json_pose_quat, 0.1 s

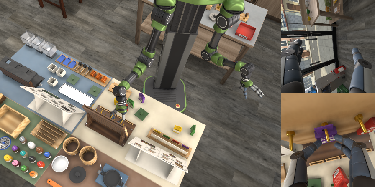R 627 -504 935, 41 -35 -84, -60 -80 4, 32, tips 0 -25 145, 12 24 147, -12 24 147. L 443 522 1060, 67 56 -50, -38 -32 -87, 126, tips 0 75 145, 12 -74 147, -12 -74 147. Base. Camera 1331 -444 2602, -49 6 -87, -1 100 8
{"right": {"position": [0.627, -0.504, 0.935], "rotation": [0.105, 0.912, -0.299, 0.258], "gripper": 0.032, "thumb": [0.000, -0.025, 0.145], "index": [0.012, 0.024, 0.147], "middle": [-0.012, 0.024, 0.147]}, "left": {"position": [0.443, 0.522, 1.060], "rotation": [0.455, -0.783, 0.367, -0.212], "gripper": 0.126, "thumb": [0.000, 0.075, 0.145], "index": [0.012, -0.074, 0.147], "middle": [-0.012, -0.074, 0.147]}, "base": [0.000, 0.000, 0.000]}

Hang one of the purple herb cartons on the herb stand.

{"right": {"position": [0.613, -0.498, 0.938], "rotation": [0.109, 0.912, -0.298, 0.258], "thumb": [0.000, -0.025, 0.146], "index": [0.012, 0.023, 0.146]}, "left": {"position": [0.455, 0.500, 1.051], "rotation": [0.436, -0.802, 0.351, -0.208], "gripper": 0.110, "thumb": [0.000, 0.063, 0.145], "index": [0.012, -0.062, 0.147], "middle": [-0.012, -0.062, 0.147]}}
